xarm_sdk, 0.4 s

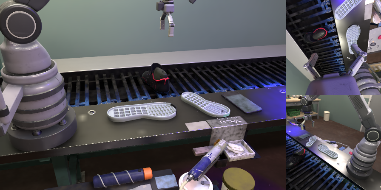R 442 155 278, 0 0 -100, 0 -100 0, 92. Camera 176 -671 495, 19 86 -48, 98 -21 1
arm.set_servo_cartesian([441.8, 154.9, 277.8, -180.0, 0.0, 0.0])
arm.set_gripper_position(850)

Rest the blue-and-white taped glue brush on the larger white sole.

arm.set_servo_cartesian([444.2, 137.8, 268.6, -180.0, 0.0, 2.0])
arm.set_gripper_position(767)
